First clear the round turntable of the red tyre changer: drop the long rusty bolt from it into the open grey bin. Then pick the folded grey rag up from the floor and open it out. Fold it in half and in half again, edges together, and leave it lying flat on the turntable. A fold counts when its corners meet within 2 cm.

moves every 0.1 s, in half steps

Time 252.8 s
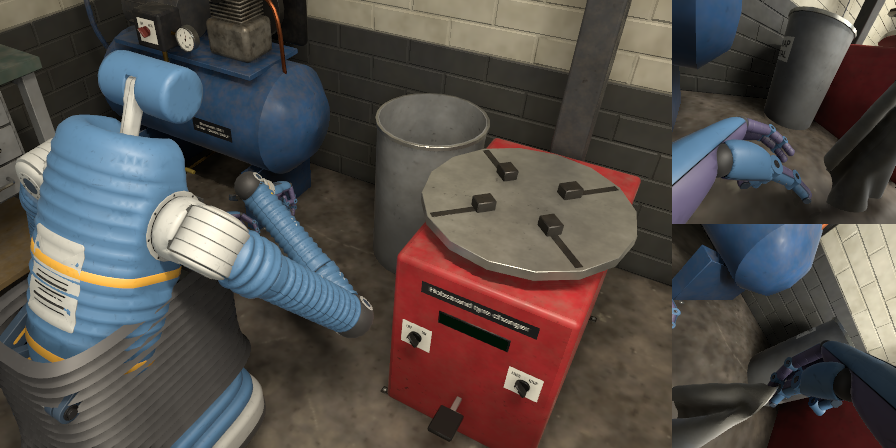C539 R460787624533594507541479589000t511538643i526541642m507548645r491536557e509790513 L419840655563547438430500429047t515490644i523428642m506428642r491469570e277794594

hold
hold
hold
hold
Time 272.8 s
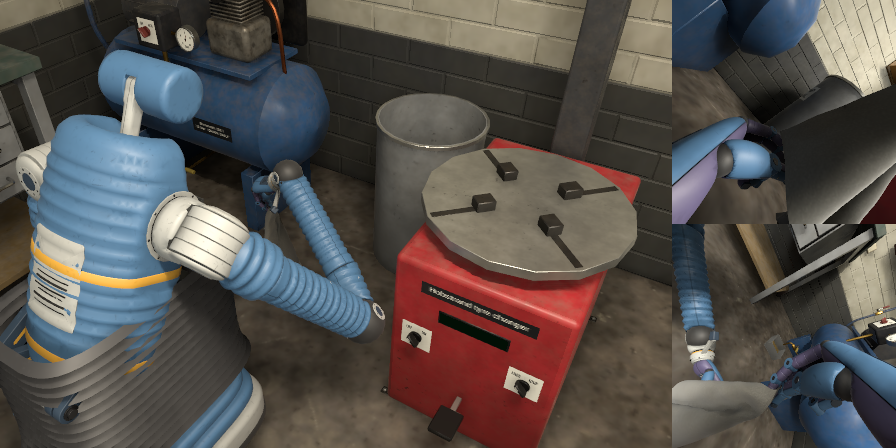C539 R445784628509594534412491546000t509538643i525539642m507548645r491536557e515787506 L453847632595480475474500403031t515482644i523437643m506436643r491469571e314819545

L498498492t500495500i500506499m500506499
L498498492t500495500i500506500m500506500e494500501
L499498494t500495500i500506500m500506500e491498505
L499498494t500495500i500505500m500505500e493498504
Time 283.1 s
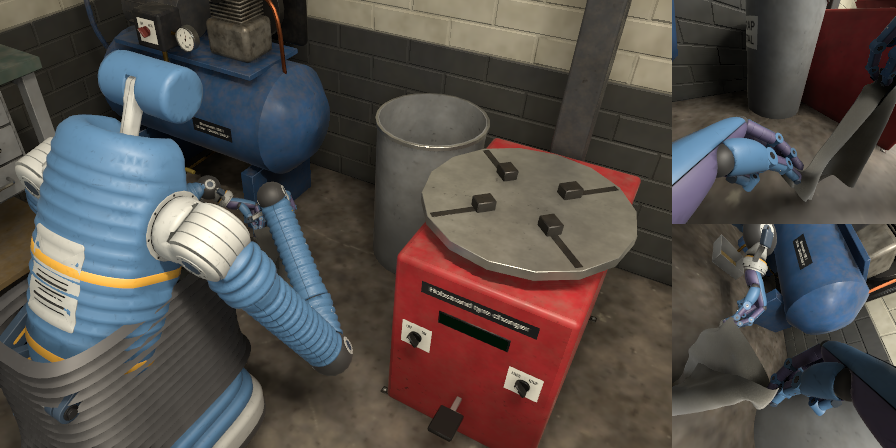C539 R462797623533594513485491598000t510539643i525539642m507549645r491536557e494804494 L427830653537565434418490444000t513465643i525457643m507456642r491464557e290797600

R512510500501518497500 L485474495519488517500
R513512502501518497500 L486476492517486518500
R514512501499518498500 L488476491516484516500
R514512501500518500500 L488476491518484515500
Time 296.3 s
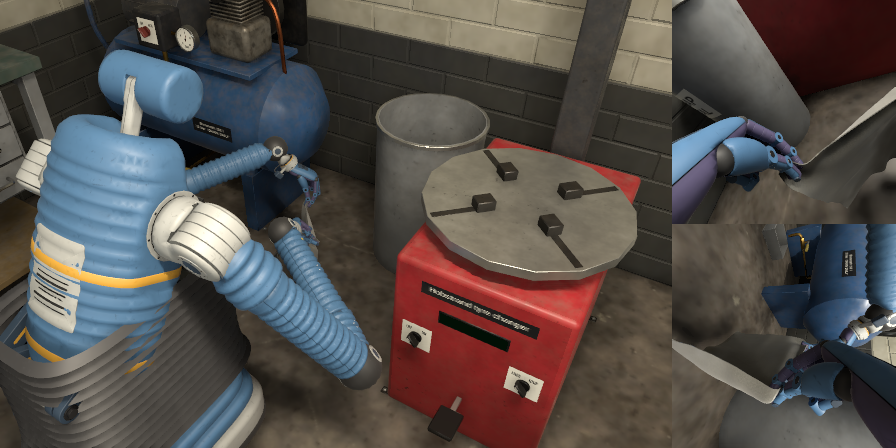C539 R479815618563573527460500592000t508540643i523540642m506549646r491536557e512795477 L473815677501599486401499486000t515463643i526454644m507457643r491464557e338779633

R498502501513486474500 L502498511
R499502503515484473500 L502496511
R501504502516484475500 L502496511
R500504504516484475500 L502496511
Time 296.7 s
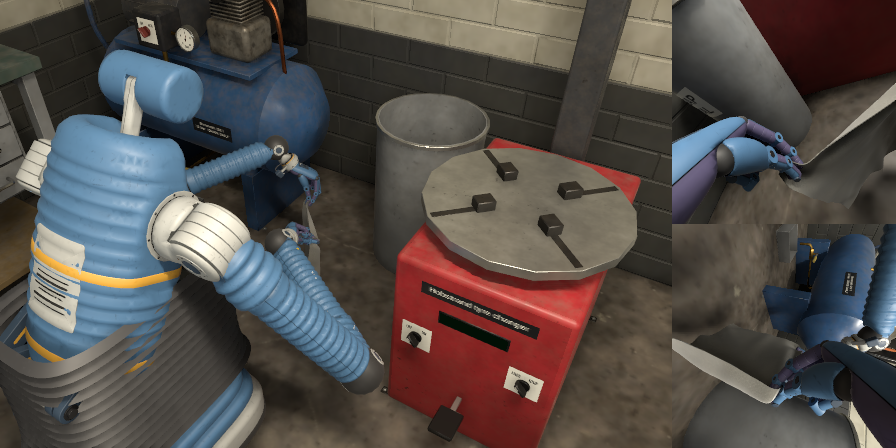C539 R479815619571557540451500587000t508540643i523540642m506549646r491536557e513795473 L473815679501599486401499486000t515463643i526454644m507457643r491464557e339778634

R502504503517484474500e510494481 L501496509
R503506505517484474500e509494479 L501496509
R502506503518484476500e505496476 L502498511
R503504505519484477500e500500477 L502496511
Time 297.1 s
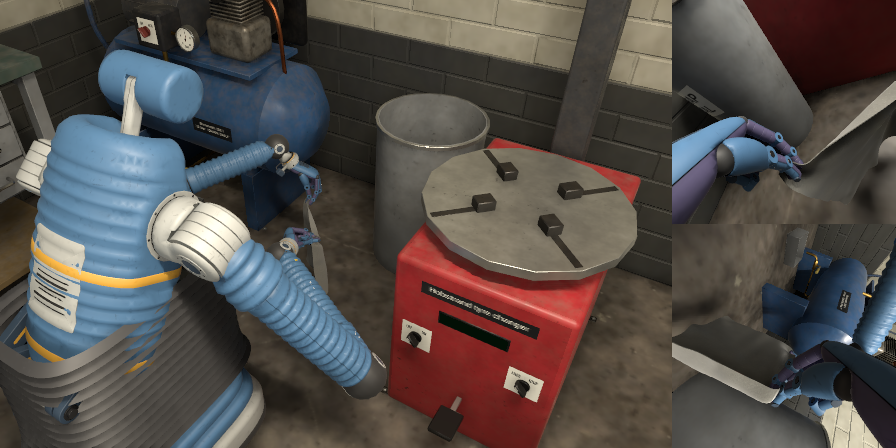C539 R480815621575538554442500581000t508540643i523540642m506549646r491536557e514794469 L474815681501599486401499486000t515463643i526454644m507457643r491464557e340778634

R503504505519484477500e499502475 L502498511
R503504505521484476500e497502474 L502500511
R503502505521486476500 L503496512
R502504503522484478500 L503496510
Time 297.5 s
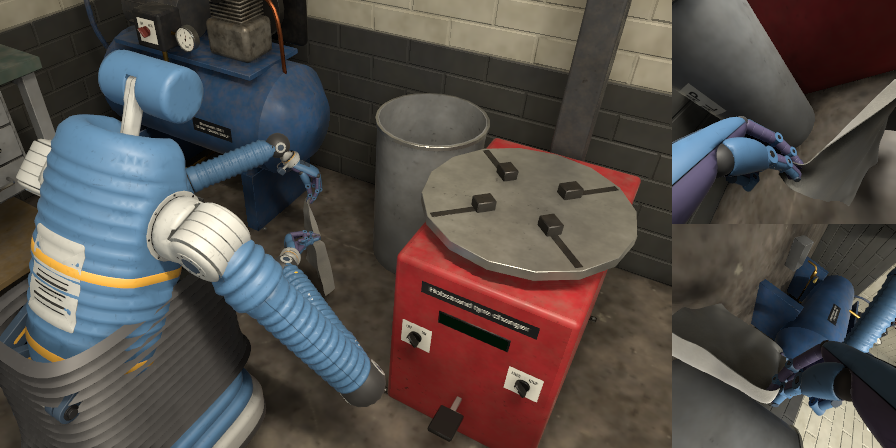C539 R481815623574517565434500575000t508540643i523540642m506549646r491536557e513794464 L474816683501599486401499486000t515463643i526454644m507457643r491464557e342777635

R505504504522484478500 L503498510
R505506504522484478500 L503498510
R504504507523484480500 L502496511
R501506506522486483500 L502496508
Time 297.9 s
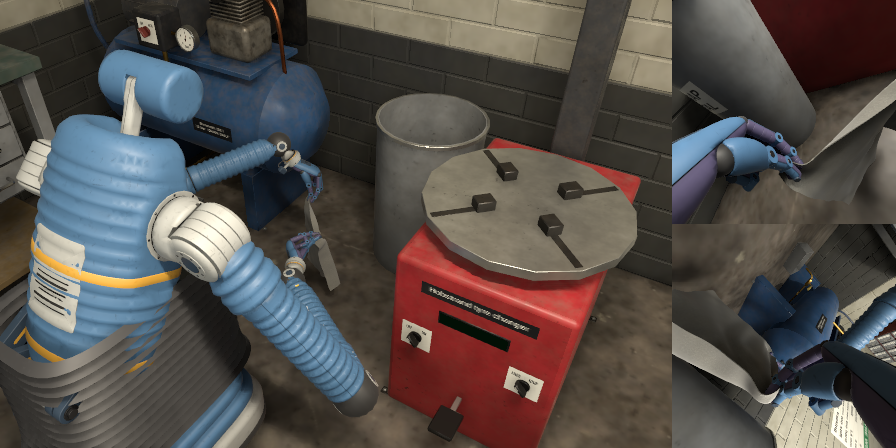C539 R481816625567496574426500567000t508540643i523540642m506549646r491536557e509797459 L475816685501599486401499486000t515463643i526454644m507457643r491464557e343776635

R502502503514490488500
L501496502
R500496500
hold
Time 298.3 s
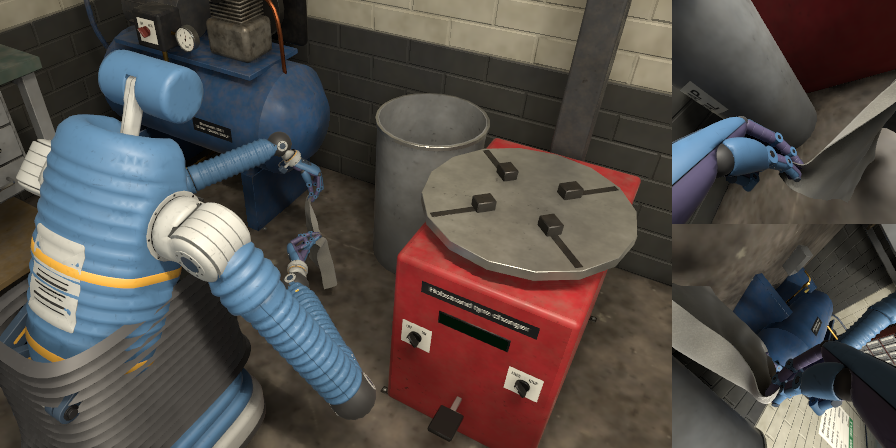C539 R481817625565491576424501565000t508540643i523540642m506549646r491536557e507798458 L475816686501599486401499486000t515463643i526454644m507457643r491464557e344776635

hold
hold
hold
hold
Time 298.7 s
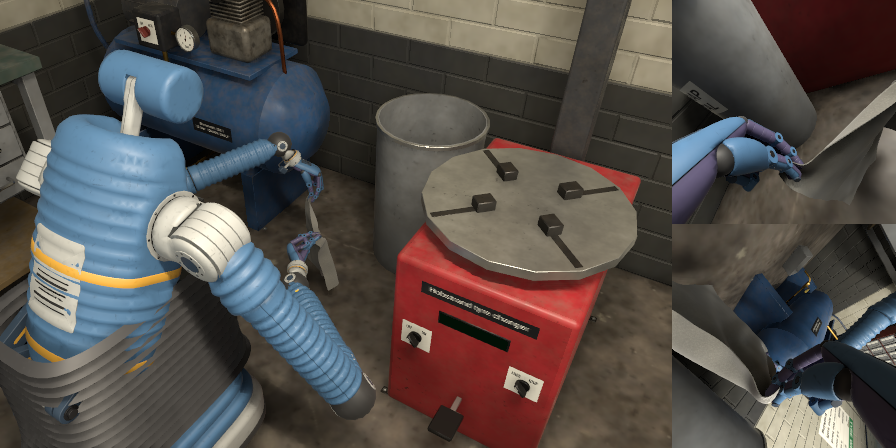C539 R481817625565491576424501565000t508540643i523540642m506549646r491536557e507798458 L475816686501599486401499486000t515463643i526454644m507457643r491464557e344776635

hold
hold
hold
hold
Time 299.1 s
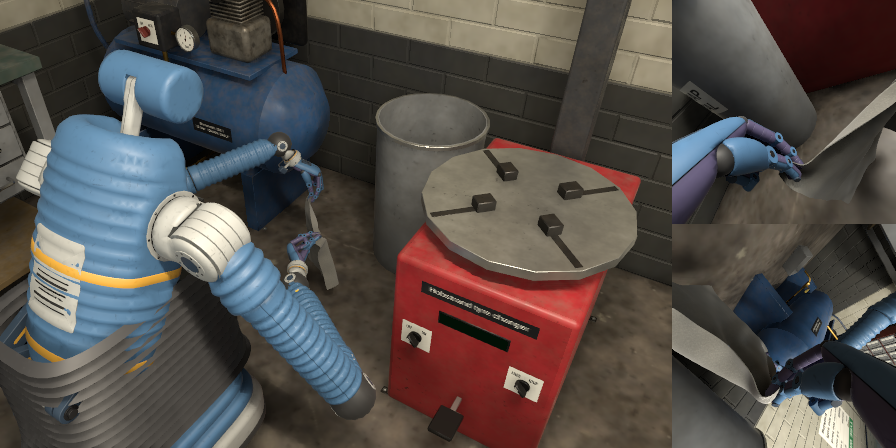C539 R481817625565491576424501565000t508540643i523540642m506549646r491536557e507798458 L475816686501599486401499486000t515463643i526454644m507457643r491464557e344776635

hold
hold
hold
hold
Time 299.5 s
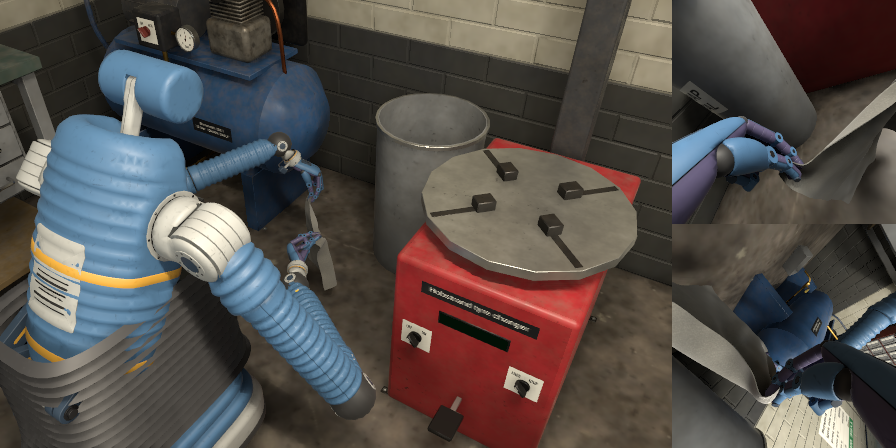C539 R481817625565491576424501565000t508540643i523540642m506549646r491536557e507798458 L475816686501599486401499486000t515463643i526454644m507457643r491464557e344776635

hold
hold
hold
hold
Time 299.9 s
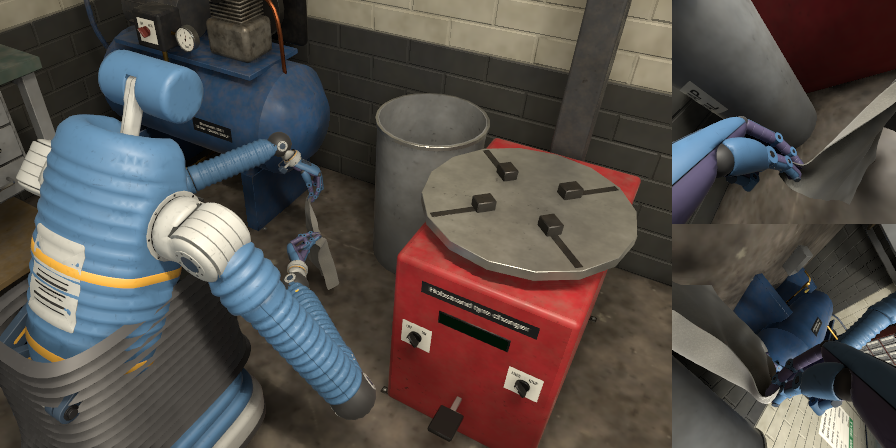C539 R481817625565491576424501565000t508540643i523540642m506549646r491536557e507798458 L475816686501599486401499486000t515463643i526454644m507457643r491464557e344776635

hold
hold
hold
Re518490511
Re532480519
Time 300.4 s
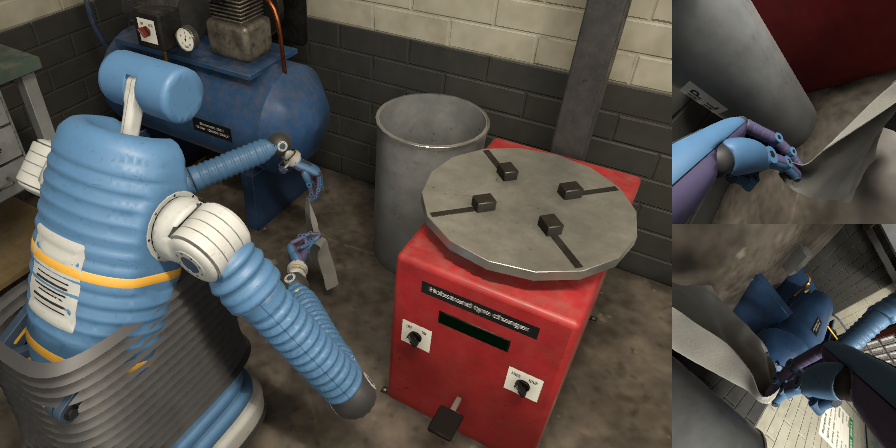C539 R481817625565491576424501565000t508540643i523540642m506549646r491536557e508797459 L475816686501599486401499486000t515463643i526454644m507457643r491464557e344776635

Re535476521
Re533476520 L498496501
R497510499498494501500 L495506503
R498524501497488502500e518486508 L492520507
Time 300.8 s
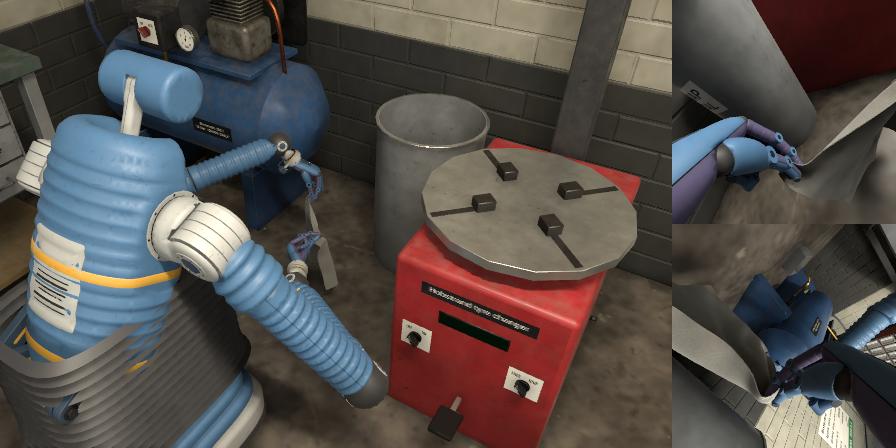C539 R481817626564491577423501564000t508540643i523540642m506549646r491536557e515792462 L475817686501599486401499486000t515463643i526454644m507457643r491464557e343776635

R494536501497484502500e516490507 L491528508
R492534502497484502500e515490510 L491528508
R486534504497486502500 L486526508
R481530504497486502500 L480526509
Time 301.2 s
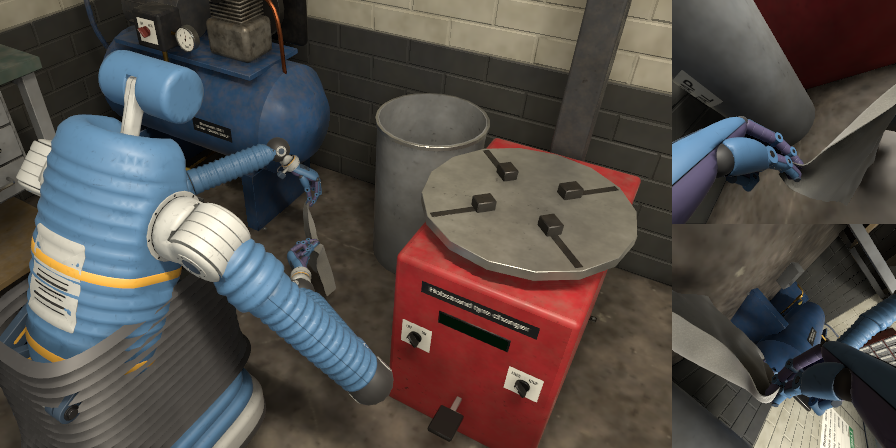C539 R479825627556494583417501556000t508540643i523539642m506550646r491536557e518791463 L473823688501599486401499486000t515463643i526454644m507457643r491464557e343778634

R475526505497488502500 L473522509
R469520506 L467520507
R461516509 L462514506
R454518508500498500500 L457512506
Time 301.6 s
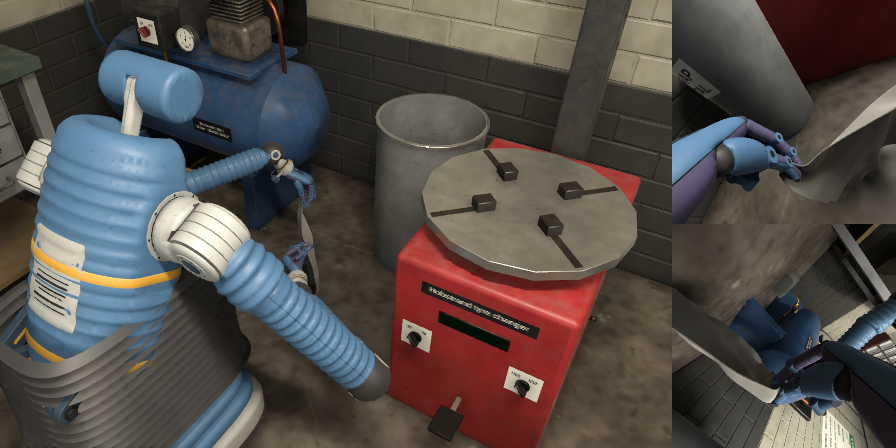C539 R473831628551496586414501552000t508540643i523539642m506549646r491536557e516793467 L466828690501599486401499486000t515463643i526454644m507457643r491464557e338779633

R451516507 L454512508
R451514507 L454514508
R453514506498500501500 L452514509e462500499
R455516505 L454514508
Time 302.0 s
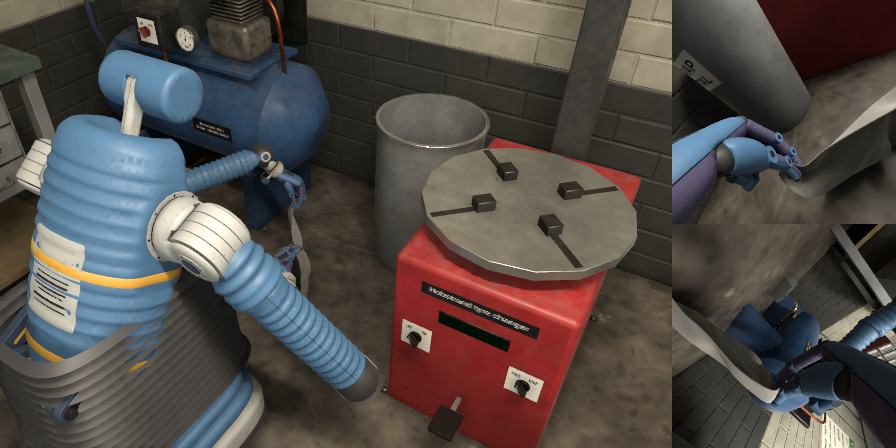C539 R463835631551496586414501551000t508540643i523539642m506549646r491536557e509797470 L457832692501599486401499486000t515463643i526454644m507457643r491464557e330780633

R457518502497502502500 L455518503
R460520498495504503500e465522507 L459520496
R459518496495506503500e461524504 L459520493
R456518495493508504500e457524502 L459520496
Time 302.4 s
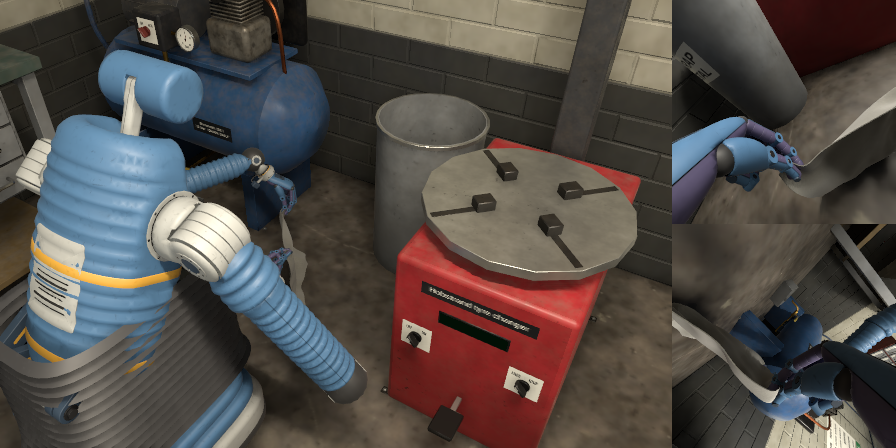C539 R455839631553500585415501553000t508540643i523539642m506549646r491536557e502802471 L448836692501599486401499486000t515463643i526454644m507457643r491464557e322781631

R455522494493508504500e452526500 L456524495
R455522494493506504500 L455522494
R457522493494506506500 L454524492
R458524492492508507500 L458526492
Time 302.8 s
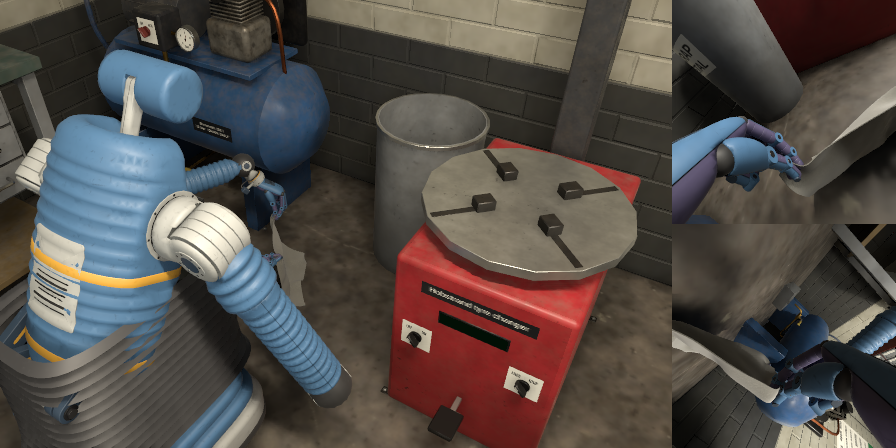C539 R445845630557506582418500557000t508540643i523539642m506549646r491536557e492807472 L439842692501599486401500486000t515463643i526454644m507457643r491464557e315783628

R461524492491508505500 L463526491
R463524491491506505500e476510514 L465526492
R464522493491506508500e494502526 L468526493
R467518496491506508500e493502527 L466528494
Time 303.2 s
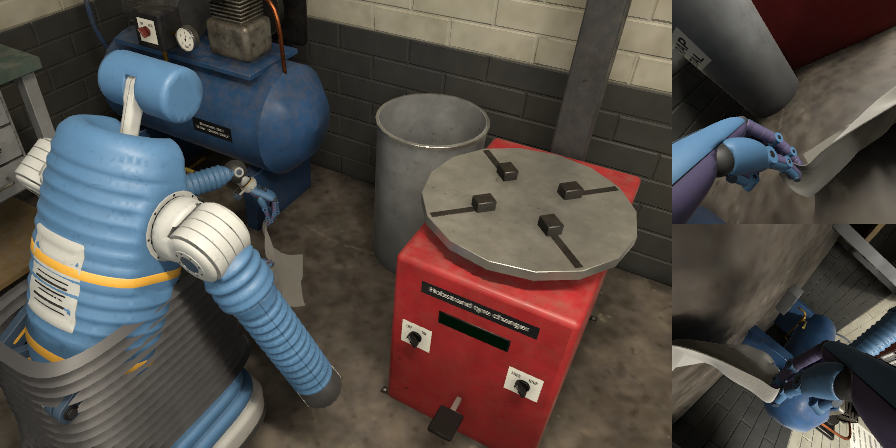C539 R438851629561514578421500562000t508540643i523539642m506549646r491536557e487809475 L431848690502599486401500486000t515463643i526454644m507457643r491464557e309784626

R466522494491506508500e489504525 L467528496
R467520496491508508500e496500533 L466526497
R467522496491508508500e500498539 L466526494
R467522496490506506500e489500529 L465524492
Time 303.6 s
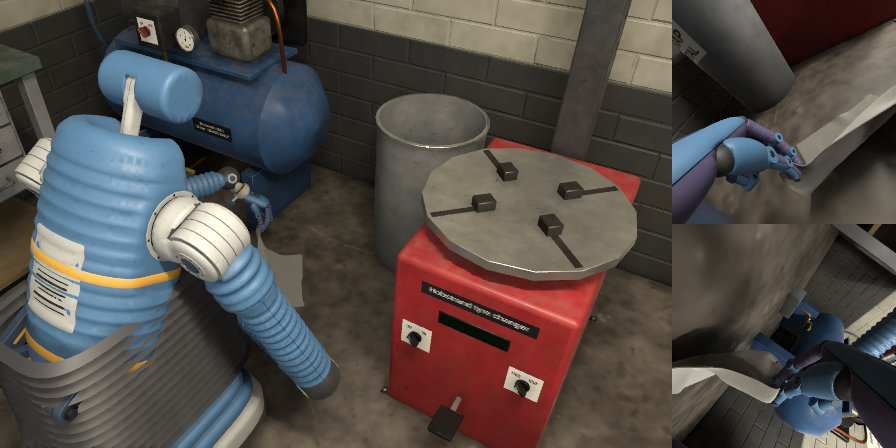C539 R431857628564522574424500565000t508540643i523539642m506549646r491536557e486810481 L424855690501599486401499486000t515463643i526454644m507457643r491464557e304785623

R468522493490506506500e487502526 L467526491
R464520490491506508500e490500531 L467526491
R464522490492506509500e495498540 L467530491
R466522494491506508500e494496542 L466528494
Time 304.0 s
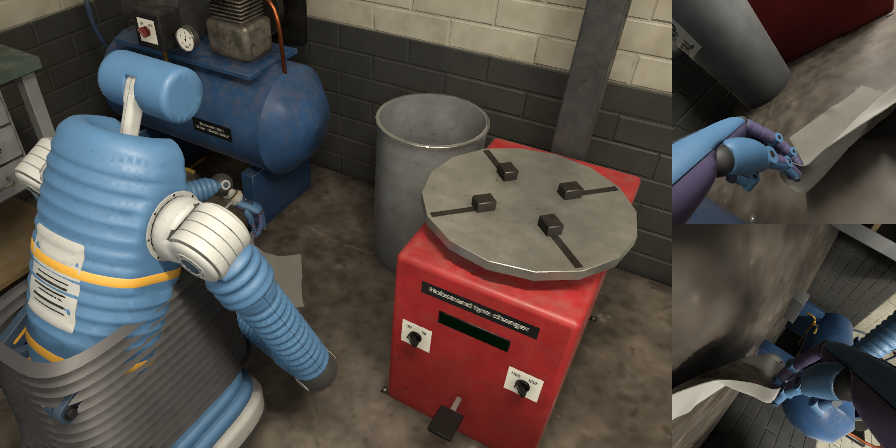C539 R424862627565530570427500568000t507540643i523539642m506550646r491536557e485810487 L417861688501599486401500486000t515463643i526454644m507457643r491464557e299786620

R476514495492506507500e495496531 L477518497
R487504498
hold
hold
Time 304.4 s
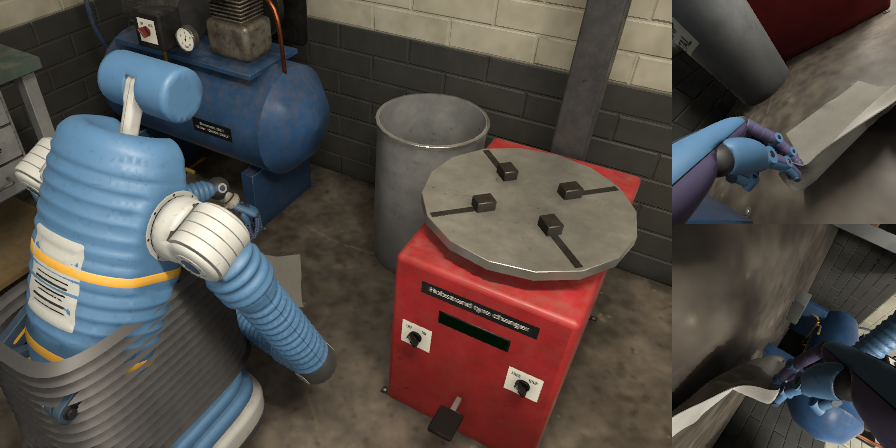C539 R421865627566534567429500570000t507540643i523539642m506550646r491536557e484809491 L414864688501599486401499486000t515463643i526454644m507457643r491464557e298786619

R502496499
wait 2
R503496501
L500494500
hold
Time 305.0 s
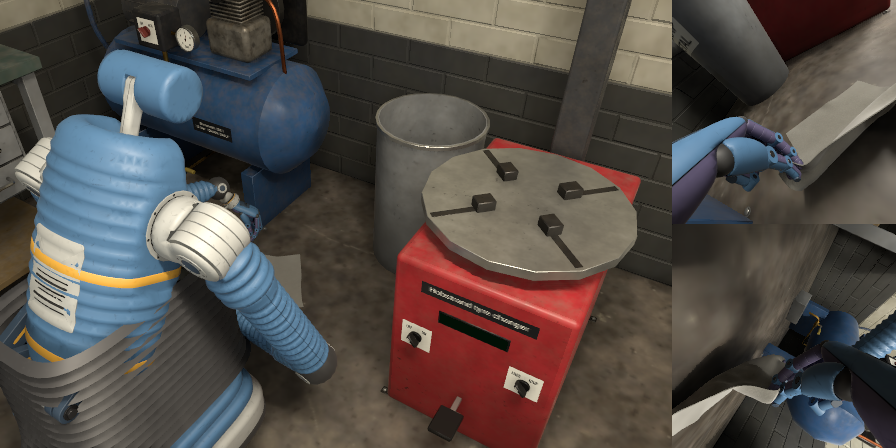C539 R421865627566534567429500570000t507540643i523539642m506550646r491536557e484809491 L414864688501599486401499486000t515463643i526454644m507457643r491464557e298786619

hold
L500496500
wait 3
R505504497497506506500 L505504497
R509512495493512516500 L509512495
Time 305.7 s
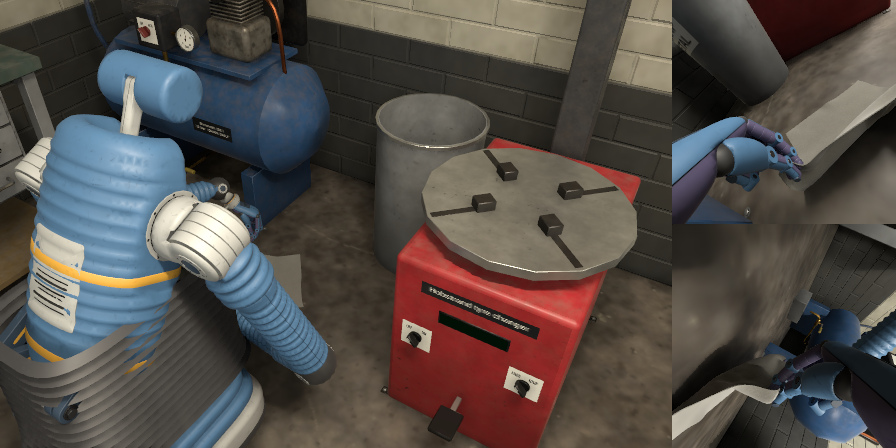C539 R422866627567537565431499572000t507540643i523539642m506550646r491536557e484809491 L415865688502599486401500486000t515463643i526454644m507457643r491464557e298787619

R510516494492514518500 L512516493
R513516495492514518500e502498503 L513514495
R523510496494514522500e513494502 L526510497500502504500
R534502499497516527500e515496489 L537504497499502510500
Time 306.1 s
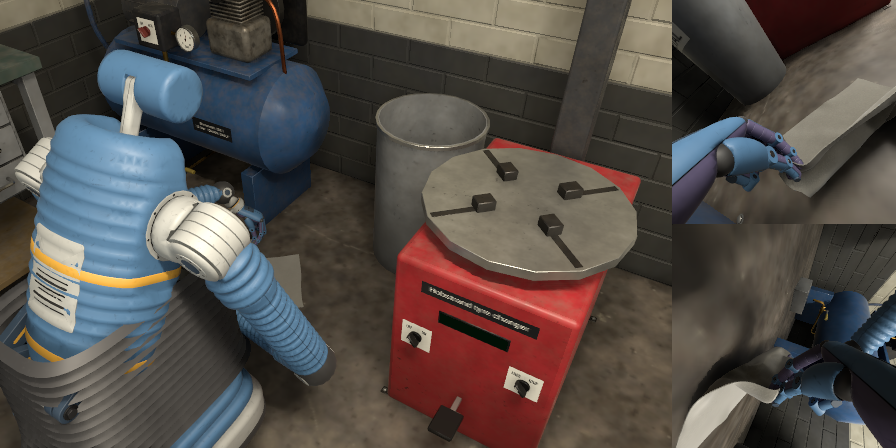C539 R426870625566550556439492579000t507541643i523539642m506550647r491536557e484809490 L419869686499599486401497487000t515463643i526454644m507457643r491464557e302788619

R540502498498518529500e510500478 L545498497500500512500
R538502499498516529500e510500478 L543500498500500512500
R538504499502514527500e512500477 L547504501498500513500
R538506499503510526500e512498477 L547506505498500513500
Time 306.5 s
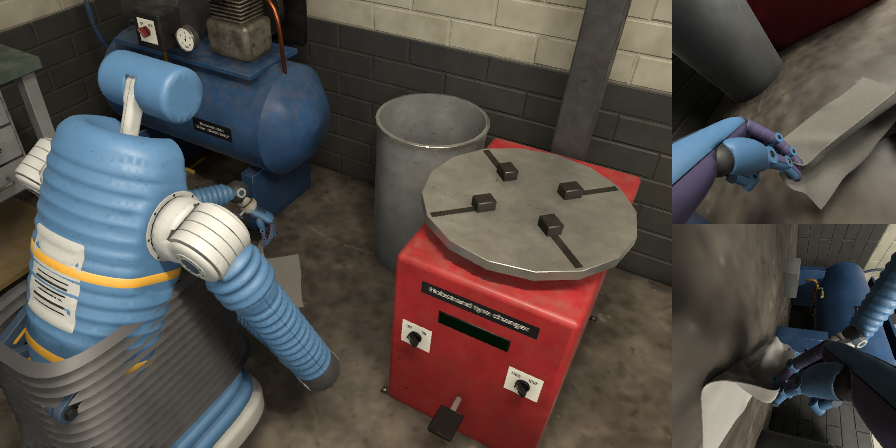C539 R434872624560563550451480585000t508541643i523539642m506550647r491536557e486809486 L428870686491598485402488486000t515463643i526454644m507457643r491464557e313788622

R539508500505508525500e514496476 L546508504499500510500
R539506503507508524500e513496479 L541506504499500510500t504457488
R539508500506508522500e513498479 L543508503500500512500
R538510499504508523500e510498478 L543508503498500513500
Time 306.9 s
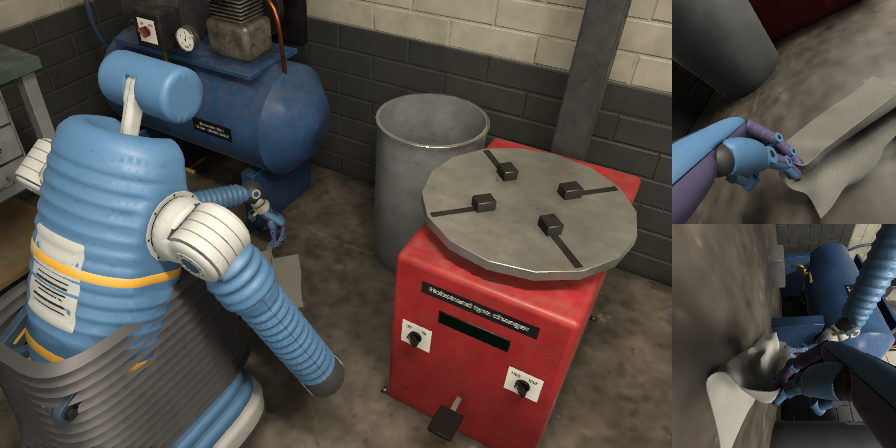C539 R441874624551570549460469586000t508541643i523539642m506550647r491536557e489808481 L437873686483597484403481486000t515462643i526454644m507457643r491464557e325788624

R534510499504506523500e509498479 L540510505499500510500
R531514501505504520500e506498483 L535514505499500510500
R531518501504504519500e505500485 L533522504499500510500
R532516503504504519500e505498485 L534520503499502510500
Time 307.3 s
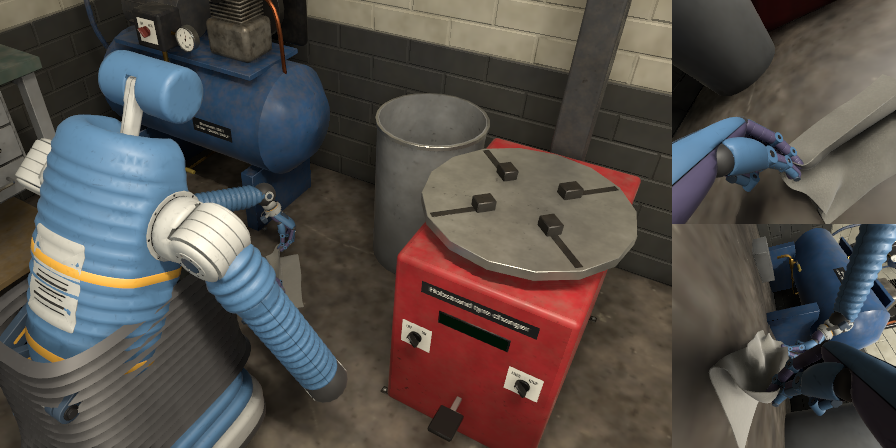C539 R448878624542576550468461586000t508540643i523539642m506550647r491536557e490808477 L444877687476595483405473486000t515462643i526454644m507457643r491464557e338786626

R532516503505502520500e503498485 L533518502501500509500t504457488
R531516501506502518500e500500484 L532518503501500509500
R525516499504502514500 L524518502500500507500
R519514501503502510500 L519516501
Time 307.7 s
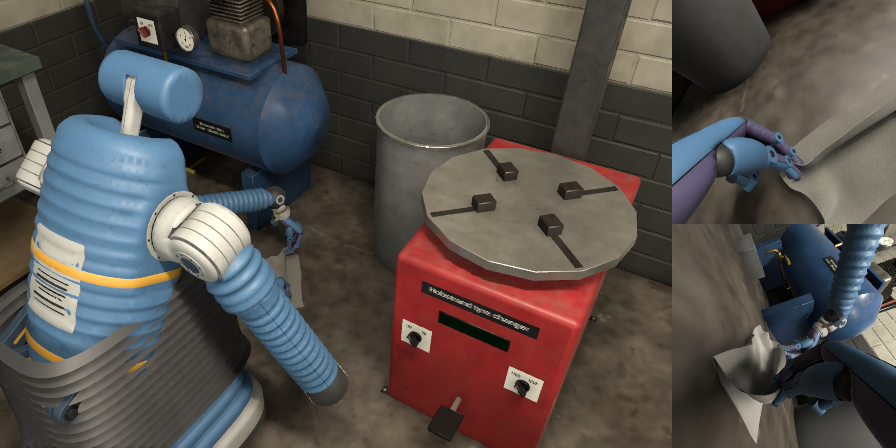C539 R453883625534578552474454585000t508540643i523539641m506550647r491536557e491808474 L449882687470594482406468487000t515462643i526454644m507457643r491464557e350784626

R515510503504500507500 L515514503499500503500
R513512502504500507500 L515516503
R514514504504500507500 L514516501500500504500
R511512503503500505500t511541488 L512514500
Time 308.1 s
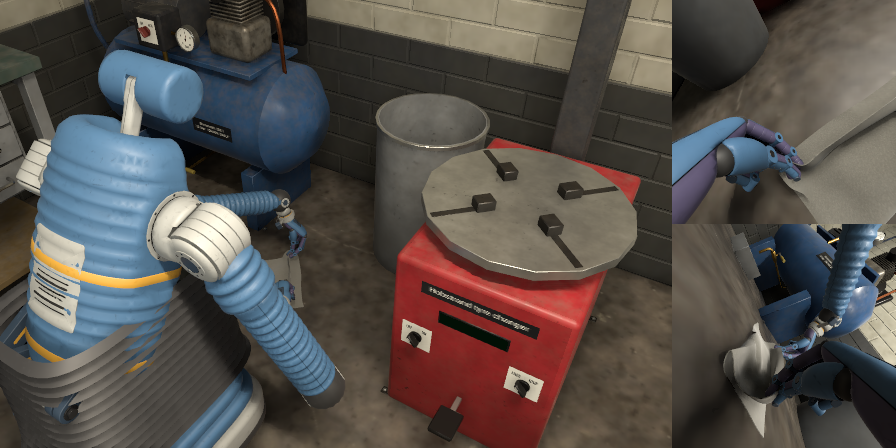C539 R456886625530578554476451584000t508540643i523539641m506550647r491536557e489809473 L452886687468593482407466487000t515462643i526454644m507457643r491464557e358783626

R508506502502500503500 L510506501
L501500502
hold
hold
R499498498500502500500
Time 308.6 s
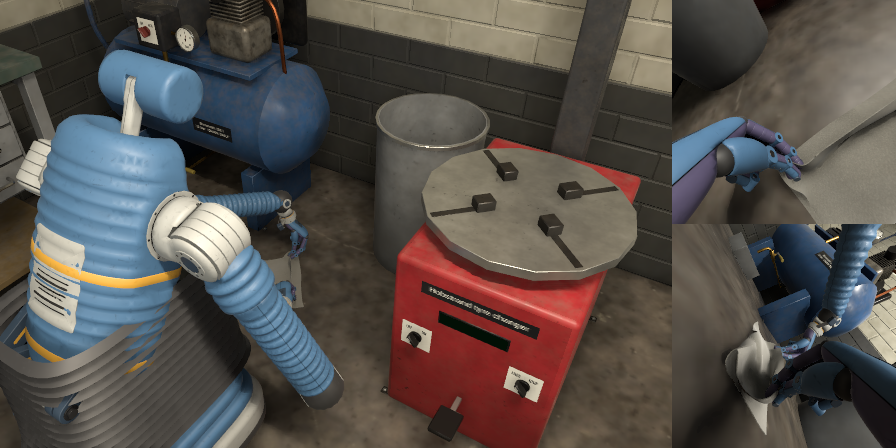C539 R456887626529578555477450584000t508540642i523539641m506550646r491536557e488809472 L453887687468593482407466487000t515462643i526454644m507457643r491464557e360783625

hold
hold
hold
R501496502499494510500 L501500502
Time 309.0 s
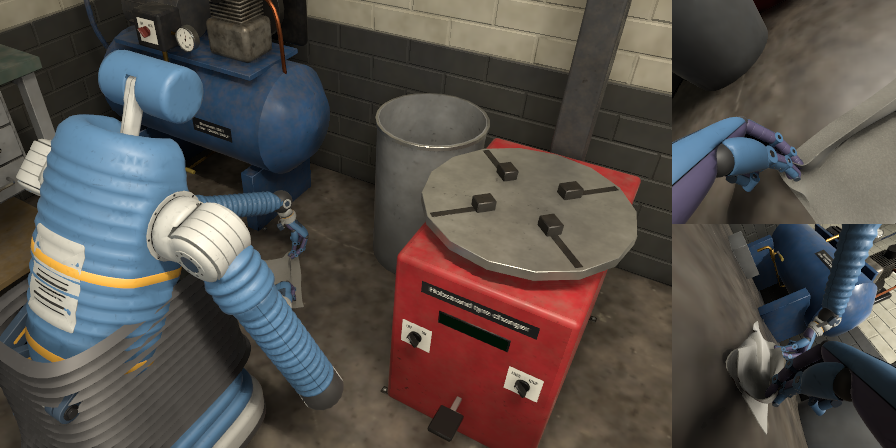C539 R456887625529579555477450584000t508540642i523539641m506550646r491536557e488809472 L453887687468593482407466487000t515462643i526454644m507457643r491464557e360783625

R503498501497488518500 L503502501499500503500
R504500500494486522500 L504502502
R503502498494486522500 L504502502
R504502500495486524500 L502504503501500502500
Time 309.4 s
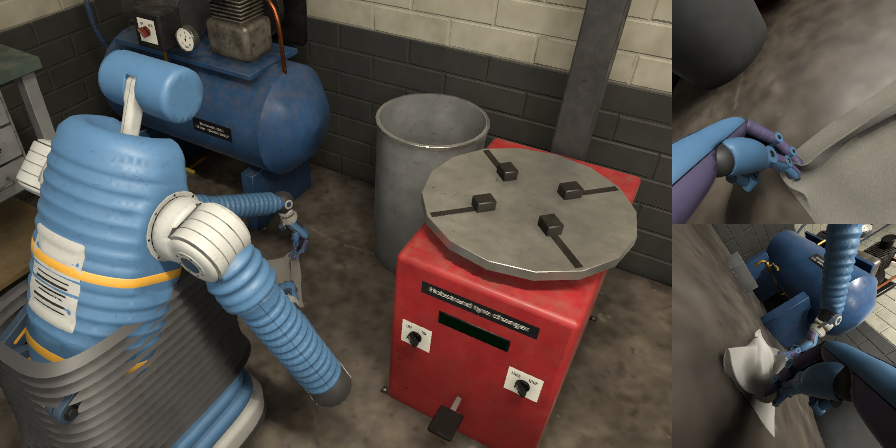C539 R456888625511583554477449583000t507540642i523539641m506550646r491536557e493807473 L454888688467593482408464487000t515462643i526454644m507457643r491464557e363782625

R504500500495486524500 L502502503
R504500500495486524500 L502500503499500503500
R505500501495486524500t511541489 L501500502
R503502501493486525500 L504500500
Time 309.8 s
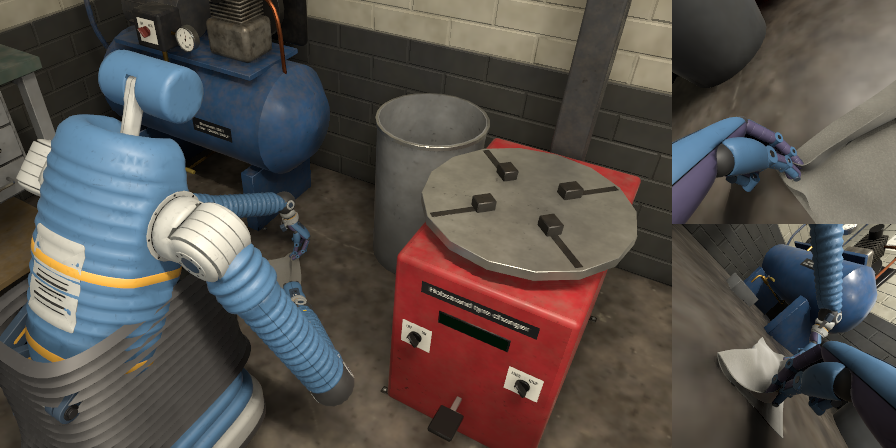C539 R456889626491585552478448582000t507540642i523539641m506550646r491536557e495806473 L454889688466592482408463487000t515462643i526454644m507457643r491464557e366781625

R504502500494488522500 L501502502499500503500
R502500499496492514500
hold
R500496500
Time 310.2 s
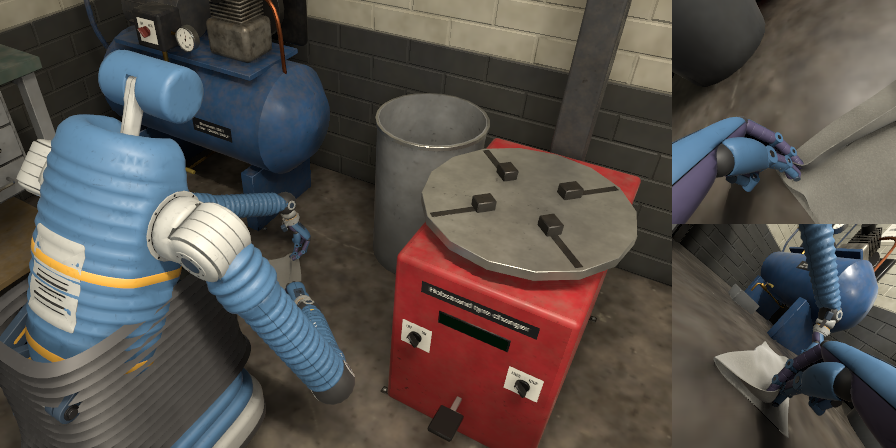C539 R456890625481585549478447582000t507540642i523539641m506550646r491536557e495806474 L454890688464592481409462487000t515462643i526454644m507457643r491464557e369780625

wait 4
Rt510535492i495488492m498477486r500499501 Lt503463491i492519489m498517488r500501501
Rt508512500i500504498m500494494r500498506 Lt501486499i496503495m499501495r500502505
Rt508484503i501520501m500511496 Lt500514502i500485499m500486498r500505509
Rt507474502i501524502m499516496r500496509 L500496500t501524501i501480499m500480499r500502508
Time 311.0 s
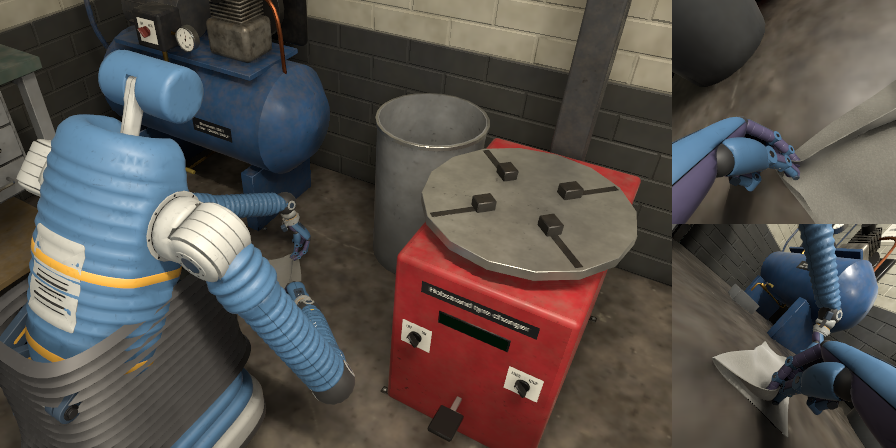C539 R456890625481585549478447582000t509542643i524545641m508557646r491534562e495806474 L454890688464592481409462487000t515460644i525448644m506450643r491467562e369780625

Rt508468501i501525501m498514495r500497509 Lt500530500i499482498m500478499r500501507
Rt503478499i499516500m499510499r500499506 Lt500516499i499490499m500486500r500500505
Rt502480498i499507500m500503500r500500503 Lt500504500i499498499m500495500
Rt501481497i499500500m500499500 Lr500501502
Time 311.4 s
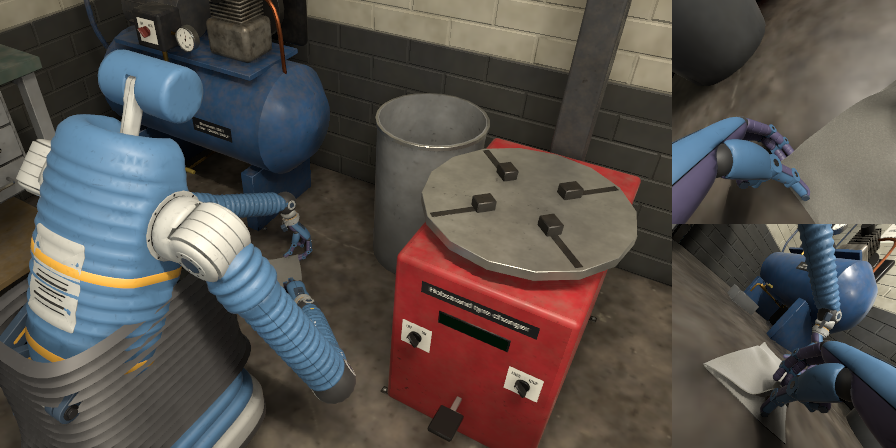C539 R456888626481585550478447582033t516522645i524570642m506569642r491532570e496805474 L454890688464592481409462487040t515486644i524431642m506431641r491468570e369779625

Rt501481496 L500494500t500499500
R501504497t500481496m500499500 L500492500m500501501
R498498501497500499500t500481496 L500488500501500497500
R500496500492502498500t499481496 L501484502501500495500
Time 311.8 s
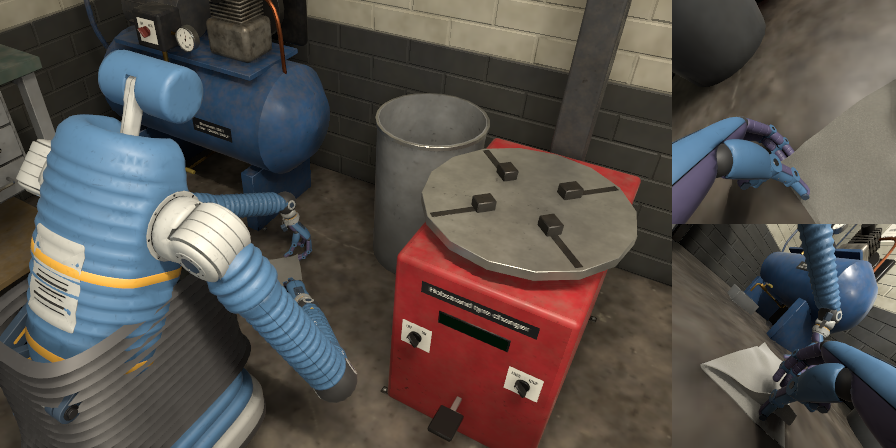C539 R455888626481585549478448582037t516516644i524568642m506568642r491531570e498804475 L454889688465592481408462487038t515485644i524432642m506432642r491469571e368780625

R503490498488504495500 L501484502502500492500
R509488495485506495500e599424572 L504482500503500489500
R514486492486506496500t498490497e591420574 L508482498503500489500
R520482491486504496500t498498498e580420571 L510480501501500490500
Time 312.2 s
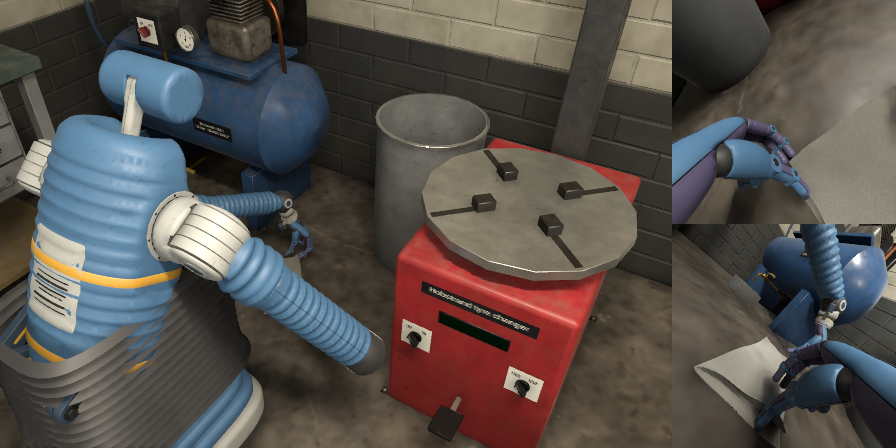C539 R457887625485590542480456588048t516506644i524568642m506568642r491531570e517791487 L456887688471594483406469486038t515485644i524432642m506432643r491469571e362782625

R523476491484504496500t499506500e569422567 L511478503501500490500
R526472492484504496500t500508500e561424562 L510472506501500490500
R521464492485504497500t500506500e555424559 L507464505501500490500
R521454492485504497500e553420555 L506456503501500490500
